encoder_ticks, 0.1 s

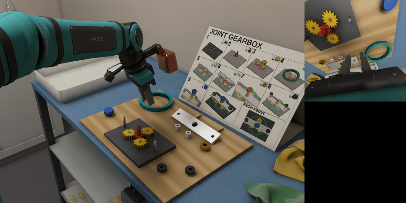R joints -13 -7 113 -13 60 42, 623 82 112, 28 -13 -95, 41 91 -1, 27. Camera -35 -408 591, 70 50 -51, 58 -81 -1
1905,1967,3337,1905,2732,2525,27

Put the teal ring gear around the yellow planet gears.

1940,2027,3289,1971,2681,2292,27
